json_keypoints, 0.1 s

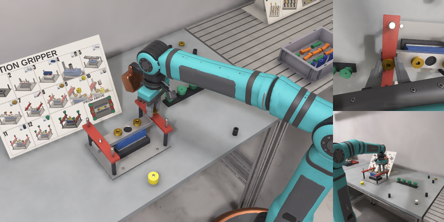R 544 161 117, 0 0 -100, -29 96 0, 27. Base. Camera -172 697 1031, 54 -45 -72, -60 -80 4
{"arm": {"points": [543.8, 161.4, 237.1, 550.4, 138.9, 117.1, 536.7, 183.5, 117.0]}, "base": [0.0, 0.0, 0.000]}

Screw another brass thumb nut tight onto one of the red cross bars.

{"arm": {"points": [544.0, 161.5, 236.9, 537.9, 144.9, 117.0, 549.2, 177.9, 116.9]}}
